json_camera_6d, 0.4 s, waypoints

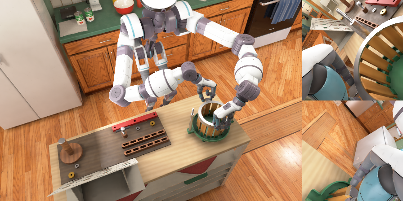R 343 -12 1353, 13 83 54, 97 -21 8, 14, tips 21 34 153, 23 83 155, 9 54 83. L 392 147 1222, 12 83 54, 97 -20 9, 15, tips 22 -33 153, 23 -82 155, 9 -55 82. Base. Camera 1252, -6 -63 -78
{"right": {"position": [0.343, -0.012, 1.353], "rotation": [-0.184, -0.516, 0.837, 0.974, -0.210, 0.084], "gripper": 0.014, "thumb": [0.021, 0.034, 0.153], "index": [0.023, 0.083, 0.155], "middle": [0.009, 0.054, 0.083]}, "left": {"position": [0.392, 0.147, 1.222], "rotation": [-0.187, -0.514, 0.837, 0.975, -0.203, 0.093], "gripper": 0.015, "thumb": [0.022, -0.033, 0.153], "index": [0.023, -0.082, 0.155], "middle": [0.009, -0.055, 0.082]}, "base": [0.000, 0.000, 0.000]}

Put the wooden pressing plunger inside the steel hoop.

{"right": {"position": [0.329, -0.038, 1.315], "rotation": [-0.141, -0.534, 0.833, 0.982, -0.180, 0.051], "gripper": 0.023, "thumb": [0.021, 0.028, 0.153], "index": [0.022, 0.088, 0.155], "middle": [0.009, 0.054, 0.089]}, "left": {"position": [0.395, 0.106, 1.178], "rotation": [-0.245, -0.526, 0.814, 0.961, -0.245, 0.131], "gripper": 0.023, "thumb": [0.022, -0.027, 0.153], "index": [0.022, -0.088, 0.155], "middle": [0.009, -0.054, 0.092]}, "base": [0.000, 0.000, 0.000]}
